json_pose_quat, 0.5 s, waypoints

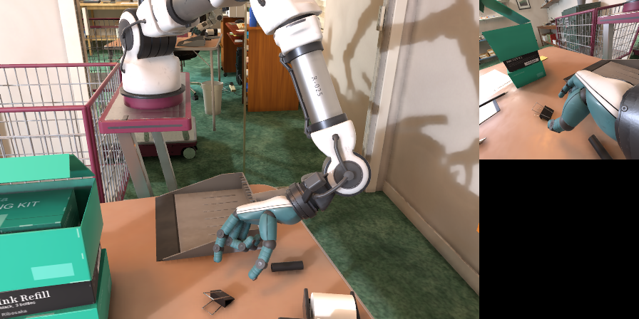R 435 -651 735, -45 -49 -74, -73 68 0, 37, tips 15 11 124, 15 83 125, 6 43 75, -10 40 66. Camera 373 -1180 1171, 11 90 -42, 99 -12 0
{"arm": {"position": [0.435, -0.651, 0.735], "rotation": [0.329, 0.374, -0.855, 0.144], "gripper": 0.037, "thumb": [0.015, 0.011, 0.124], "index": [0.015, 0.083, 0.125], "middle": [0.006, 0.043, 0.075], "ring": [-0.010, 0.040, 0.066]}}

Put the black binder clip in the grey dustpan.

{"arm": {"position": [0.407, -0.680, 0.700], "rotation": [0.335, 0.341, -0.869, 0.130], "gripper": 0.038, "thumb": [0.015, 0.010, 0.124], "index": [0.016, 0.083, 0.125]}}
